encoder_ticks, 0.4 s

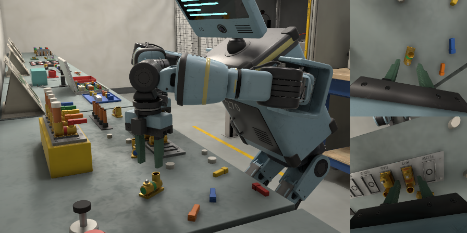R joints 136 9 -97 95 -77 85 84, 461 28 58, 0 0 -100, 0 100 0, 44. L joints 135 45 -96 74 -82 96 -121, 607 344 88, -1 0 -100, -50 87 0, 44. Torso joints 328. Base. Camera 877 1118 408, -39 -89 -25, -91 40 -1
3599,2150,949,3126,1176,3012,3008,44,3584,2562,955,2895,1114,3135,672,44,328,0,0,2048

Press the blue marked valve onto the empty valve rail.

3607,2134,973,3070,1194,3044,2904,44,3584,2562,955,2895,1114,3135,672,44,328,0,0,2048
